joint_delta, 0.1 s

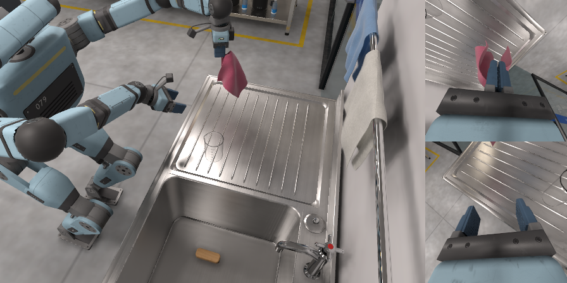R joints 113 10 -113 108 -137 42 89, 567 126 1038, 62 55 -56, 67 -74 0, 71. L joints 108 36 -89 76 101 -105 62, 685 278 1178, 0 0 -100, -36 93 0, 2. Torso joints 218. Camera 944 -663 1831, -19 62 -76, 96 29 0

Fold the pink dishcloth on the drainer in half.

L501499500508503501624498
